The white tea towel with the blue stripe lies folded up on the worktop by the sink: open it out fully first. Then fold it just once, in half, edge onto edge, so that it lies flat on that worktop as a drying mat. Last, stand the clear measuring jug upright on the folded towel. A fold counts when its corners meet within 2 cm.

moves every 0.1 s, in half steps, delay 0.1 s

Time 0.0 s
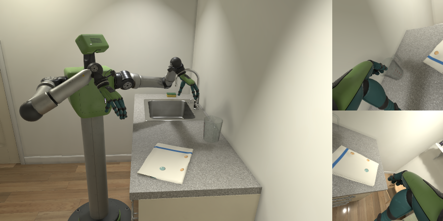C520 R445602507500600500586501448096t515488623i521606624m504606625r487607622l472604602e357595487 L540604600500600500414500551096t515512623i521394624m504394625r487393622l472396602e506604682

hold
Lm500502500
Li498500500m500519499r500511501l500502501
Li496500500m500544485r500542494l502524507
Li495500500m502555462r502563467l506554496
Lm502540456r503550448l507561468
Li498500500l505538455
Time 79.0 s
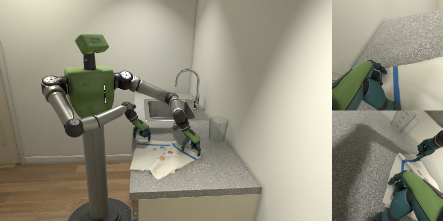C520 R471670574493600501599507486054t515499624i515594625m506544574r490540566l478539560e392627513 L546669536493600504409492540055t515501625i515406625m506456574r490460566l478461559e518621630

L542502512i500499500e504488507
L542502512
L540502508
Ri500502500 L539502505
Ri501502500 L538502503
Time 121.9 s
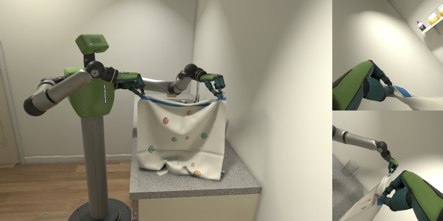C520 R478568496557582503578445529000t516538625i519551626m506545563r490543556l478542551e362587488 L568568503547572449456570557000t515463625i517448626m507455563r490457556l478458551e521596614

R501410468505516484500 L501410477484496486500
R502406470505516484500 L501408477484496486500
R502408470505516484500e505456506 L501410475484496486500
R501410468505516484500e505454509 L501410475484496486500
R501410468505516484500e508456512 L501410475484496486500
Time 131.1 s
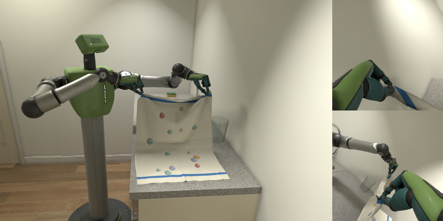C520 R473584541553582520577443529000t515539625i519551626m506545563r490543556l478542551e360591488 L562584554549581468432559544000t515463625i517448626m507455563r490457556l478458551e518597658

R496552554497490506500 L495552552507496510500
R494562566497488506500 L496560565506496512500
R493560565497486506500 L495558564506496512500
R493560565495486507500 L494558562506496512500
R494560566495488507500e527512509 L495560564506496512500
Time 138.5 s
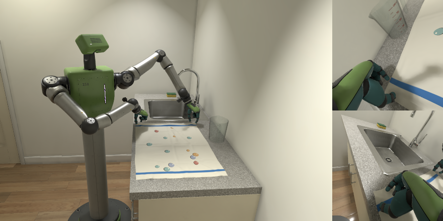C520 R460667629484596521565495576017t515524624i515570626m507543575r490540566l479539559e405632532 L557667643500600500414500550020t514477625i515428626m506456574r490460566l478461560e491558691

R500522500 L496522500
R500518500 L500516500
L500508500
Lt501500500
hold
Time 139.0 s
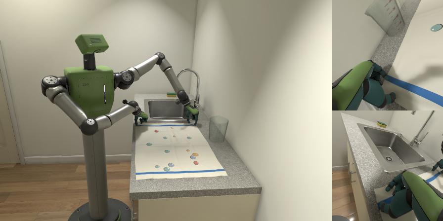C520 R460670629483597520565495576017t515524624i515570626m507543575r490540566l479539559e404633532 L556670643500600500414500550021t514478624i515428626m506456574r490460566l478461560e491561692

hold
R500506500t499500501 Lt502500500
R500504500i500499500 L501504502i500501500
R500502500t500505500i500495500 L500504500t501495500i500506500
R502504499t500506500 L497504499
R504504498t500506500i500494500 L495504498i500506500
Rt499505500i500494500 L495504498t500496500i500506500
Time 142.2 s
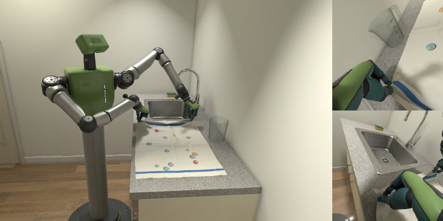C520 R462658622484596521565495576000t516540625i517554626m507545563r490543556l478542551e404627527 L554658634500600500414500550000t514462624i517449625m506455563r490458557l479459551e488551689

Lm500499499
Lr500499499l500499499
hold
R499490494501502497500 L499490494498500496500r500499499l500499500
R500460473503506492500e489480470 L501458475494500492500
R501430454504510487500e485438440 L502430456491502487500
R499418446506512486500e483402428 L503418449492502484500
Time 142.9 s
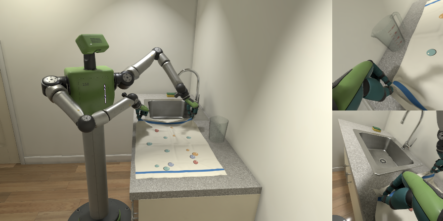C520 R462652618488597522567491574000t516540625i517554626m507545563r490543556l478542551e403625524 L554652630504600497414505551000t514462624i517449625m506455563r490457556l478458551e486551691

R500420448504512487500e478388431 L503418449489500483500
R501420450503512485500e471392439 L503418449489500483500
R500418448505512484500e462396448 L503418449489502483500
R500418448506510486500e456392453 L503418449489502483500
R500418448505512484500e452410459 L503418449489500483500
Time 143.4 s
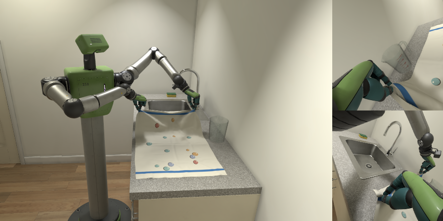C520 R463627602507596527573476564000t516540625i517554626m507545563r490543556l478542551e394591504 L556627614521597487417525550000t513462624i517449626m506455563r490457556l478458551e479552697

R502418452505512484500e452446468 L502418452490500485500
R502416452506512486500e454466472 L501416450490502485500
R501418454504510487500e459472476 L501418454490502485500
R500414457504510487500e460472480 L502414456490502485500
R501414459503510489500e465472484 L502412461491500487500
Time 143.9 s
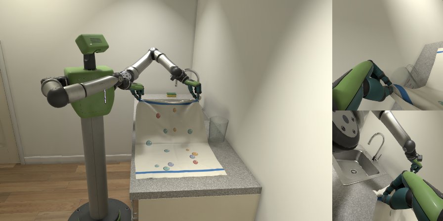C520 R464604590523593530575463555000t516540625i517554626m507545563r490543556l478542551e382580497 L557604602534591478422541548000t513462624i517449625m506455563r490457556l478458551e479553697

R502412461503508489500e467470488 L503410462492500488500
R501412463503508489500 L502412465494500489500t503488496
R502408465503508489500 L502410465494502489500
R502410465503508489500 L500410466492502488500
R502410465503508489500 L501410468492500488500
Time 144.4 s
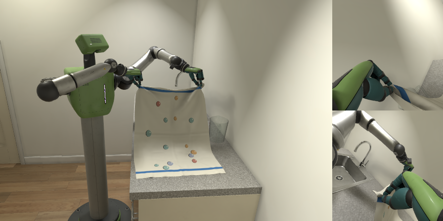C520 R465582581534589530575455549000t516541625i517554626m507545563r490543556l478542551e375574495 L558582592542586473427550546000t513462624i517449625m506455563r490457556l478458551e481550694

R500410466503508489500e479468499 L501410468492500488500e508480480
R500410466503508489500e480466501 L500410466493502490500
R502410465503508489500e484468504 L500408466492502488500
R503410467503508489500 L501408468494500488500
R503408467503508489500 L503408467494500488500
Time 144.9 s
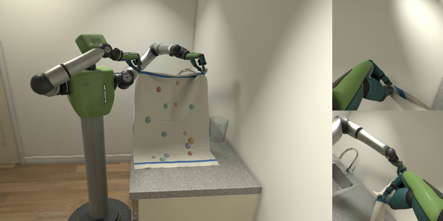C520 R466557571545584530573446541000t515541625i517554626m507545563r490543556l478542551e370566495 L558558583551580467433561543000t513462624i517449626m506455563r490457556l478458551e483545689

R500410466503508489500 L500408466492502488500
R500412466503508489500 L500410466492502488500e496464466
R502410465503508489500 L501410468492500488500
R502408465503508489500e494464514 L500410466492500488500
R503410467503508489500 L500410466494502488500e513484464
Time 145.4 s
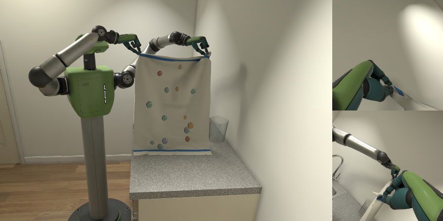C520 R467532562555578529571438534000t515541625i517554626m507545563r490543556l478542551e368558497 L559532574558572462440570538000t513462624i517449626m506455563r490457556l478458551e483535680

R501410468503508489500 L501410468494502489500e515484463
R503412467503510489500 L503412467493500490500e516486460
R501410468503510489500 L500410466492500488500e514482457
R500420470502508490500 L501420472493500490500e512486462
R501456484 L501456484496500493500e507494478
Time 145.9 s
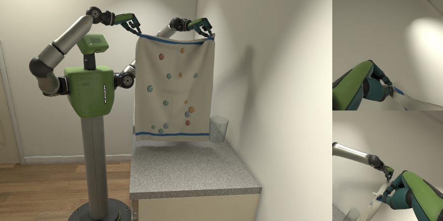C520 R468507553564572527567430527000t515541625i517554626m507545563r490543556l478542551e368549502 L560508564565563458447577535000t513462624i517449626m506455563r490457556l478458551e486530669

L500488496
hold
hold
hold
hold
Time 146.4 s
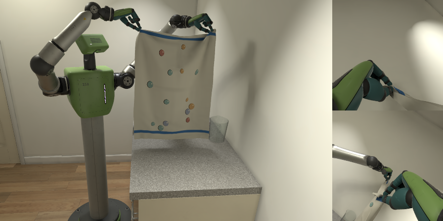C520 R468504552565571526566430526000t515541625i517554626m507545563r490543556l478542551e368546503 L560504563566562457449579534000t513462624i517449626m506455563r490457556l478458551e487529666

hold
hold
hold
hold
hold
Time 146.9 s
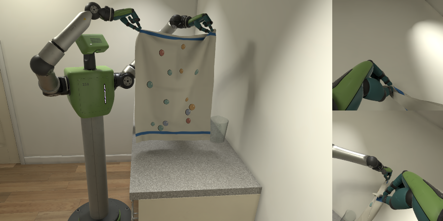C520 R468504552566571526566430526000t515541625i517554626m507545563r490543556l478542551e368546503 L560504563566562457449579534000t513462624i517449626m506455563r490457556l478458551e487529666

hold
hold
hold
hold
hold
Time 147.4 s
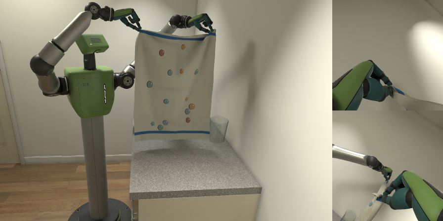C520 R468504552565571526566430526000t515541625i517554626m507545563r490543556l478542551e368546503 L560504563566562457449579534000t513462624i517449626m506455563r490457556l478458551e487529666

hold
hold
hold
hold
hold
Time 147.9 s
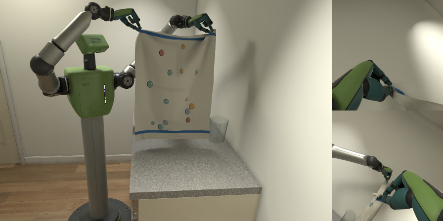C520 R468504552565571526566430526000t515541625i517554626m507545563r490543556l478542551e368546503 L560504563566562457449579534000t513462624i517449626m506455563r490457556l478458551e487529666

hold
hold
hold
hold
hold
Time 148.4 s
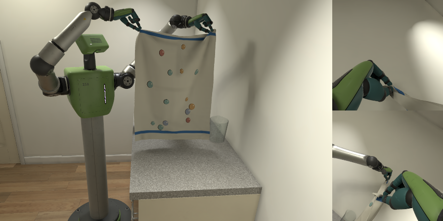C520 R468504552565571526566430526000t515541625i517554626m507545563r490543556l478542551e368546503 L560504563566562457449579534000t513462624i517449626m506455563r490457556l478458551e487529666

hold
hold
hold
hold
hold
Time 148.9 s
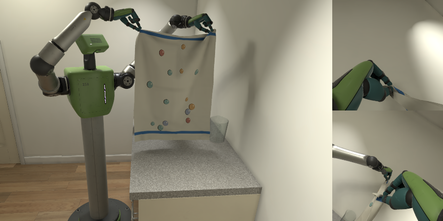C520 R468504552565571526566430526000t515541625i517554626m507545563r490543556l478542551e368546503 L560504563566562457449579534000t513462624i517449626m506455563r490457556l478458551e487529666

hold
hold
hold
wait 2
R500502500 L500502500
R501522497 L501520497
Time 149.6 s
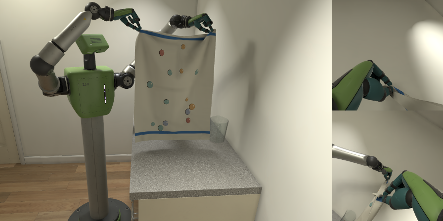C520 R468504552565571526566430526000t515541625i517554626m507545563r490543556l478542551e368546503 L560504563566562457449579534000t513462624i517449626m506455563r490457556l478458551e487529666

R501542493 L502542495
R502550483501500502500 L502552483500502500500
R504548473499500503500 L504550473501504502500
R504548464498500505500 L506548463501506502500
R505546457498502505500 L507548456501508502500
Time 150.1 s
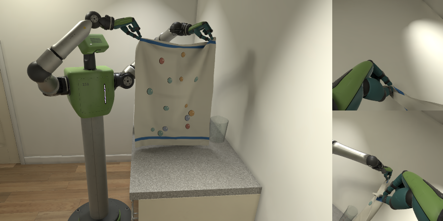C520 R469517546564572525567431526000t515541625i517554626m507545563r490543556l478542551e366555498 L561517558565562455449578535000t513462624i517449626m506455563r490457556l478458551e491532666

R506546454497502506500 L507548453501508502500
R506548454497500508500 L507548453503506501500
R507550452497500508500e491526487 L507550452503508501500
R507552449497502508500 L506552450501508502500
R507554444497502508500 L506556447501508502500
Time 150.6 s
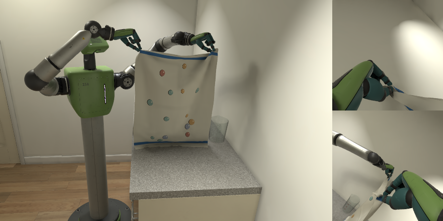C520 R470529535560577523572436527000t515541625i517554626m507545563r490543556l478542551e364562494 L562529546561564453450577540000t513462624i517449626m506455563r490457556l478458551e495534661

R509558444497502508500 L509560444501508502500
R508562442497502508500 L510562441501510502500
R508562442496502509500 L507562440501510502500
R507562440496502509500 L507562440501510502500
R508562442497502508500 L509562439503510501500
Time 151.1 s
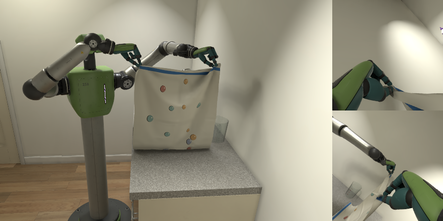C520 R472547517554582520577443528000t515541625i517554626m507545563r490543556l478542551e363573490 L564547529555566448453576545000t514462624i517449626m506455563r490457556l478458551e503538648

R509564439497502508500e494526492 L509564439503510501500
R509564439496502509500 L507562440501508502500
R507560440496502509500 L508562442501508502500
R508562442497502508500 L508562442501510502500
R510562441497502508500 L507564440501510502500
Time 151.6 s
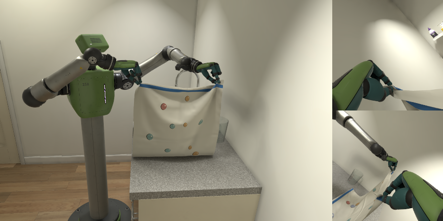C520 R474562503548586517582449528000t515541625i517554626m507545563r490543556l478542551e362579489 L566563515550567446455574550000t514462624i517449626m506455563r490457556l478458551e508543637

R510562441496502509500 L508564442500508500500
R508562442496502509500 L508564442500510500500
R508564442497504508500 L510564441501510502500
R508562442497504508500e510514502 L507562440501510502500
R507564440496502509500e513510504 L506562438501508502500
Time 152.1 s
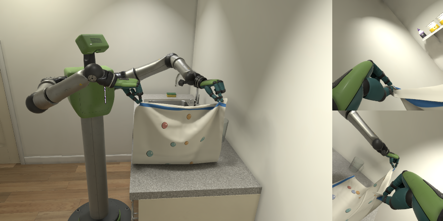C520 R476582485541590513586457527000t515540625i517554626m507545563r490543556l478542551e365587489 L568582497543569442459573555000t514462624i517449626m506455563r490457556l478458551e514555619

R509562439496502509500e519510506 L507564440501508502500
R508560442497502508500 L508562442503510501500
R508554451497502508500 L507554449503508501500
R507546458497502506500 L505544457501506502500e492524450
R504538464497502506500 L504536464500506500500e482504448
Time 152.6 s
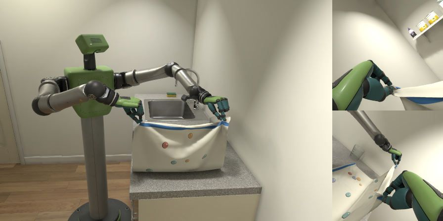C520 R478597470534593510589465527000t515540625i517553626m507545563r490543556l478542551e371589491 L570598482538571440462571560000t514462624i517449626m506455563r490457556l478458551e514565604

R501524477 L501522477e484496465
hold
hold
hold
hold
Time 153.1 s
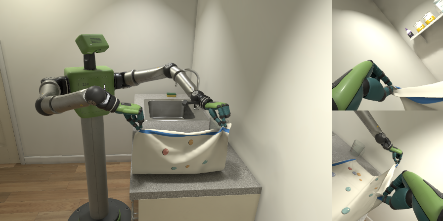C520 R478600468532594510590466527000t515540625i517553626m507545563r490543556l478542551e373590492 L570600479537571440463571560000t514462624i517449626m506455563r490457556l478458551e512565599

hold
hold
hold
hold
hold
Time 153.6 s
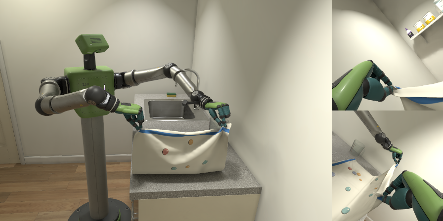C520 R478600468532594509590466527000t515540625i517553626m507545563r490543556l478542551e372590492 L570600479537571440463571560000t514462624i517449626m506455563r490457556l478458551e512565599

hold
hold
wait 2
R500484500 L501484502
R503466501 L503466501
R502458504 L501456502
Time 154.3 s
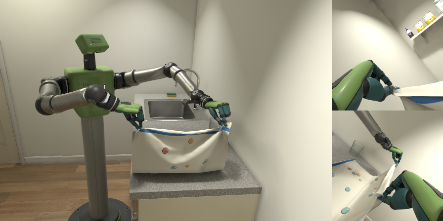C520 R478596468533594509590466527000t515540625i517553626m507545563r490543556l478542551e373587492 L571597479537571440463571560000t514462624i517449626m506455563r490457556l478458551e511563599

R502460504 L501458502
R503458501 L501458502
R504460503 L502460504
R502458504 L504458503e492480502
R501462502 L501462502e496488505
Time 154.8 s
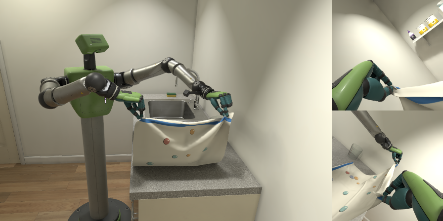C520 R479587468533594509590466527000t515540625i517553626m507545563r490543556l478542551e376582494 L571587480537571440463571560000t514462624i517449626m506455563r490457556l478458551e509557599

R501476502 L500476500
hold
hold
hold
L501500502
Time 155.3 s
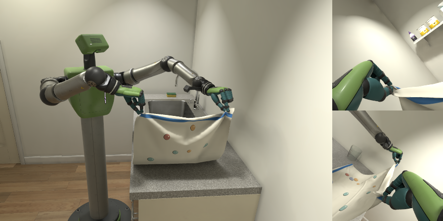C520 R479582468533594509590466527000t515540625i517553626m507545563r490543556l478542551e378578495 L571583480537571440463571560000t514462624i517449626m506455563r490457556l478458551e508555599

hold
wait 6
R500486500 L500486500e501500502
R502470499 L500472500e499496503
R503462501 L501464502e499494503
R501466502 L501464502e498496501
